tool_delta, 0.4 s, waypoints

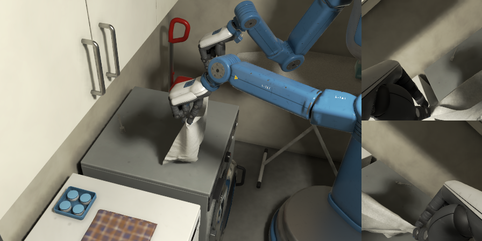R 125 870 1382, 1 100 0, -95 1 31, 0, tips 21 55 177, 23 73 178, 9 64 89, -14 61 79, -31 60 72. L 20 870 1056, 0 100 0, 95 0 -31, 0, tips 21 -56 177, 23 -74 179, 9 -64 89, -14 -61 79, -31 -60 72. Camera 2044, 0 64 77, 100 0 0

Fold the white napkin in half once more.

R499499463501500499501t503528488i506470486m500500500r499500500l501500500 L500500463500500500501t503469488i506530487m500500500r499500500l501500500
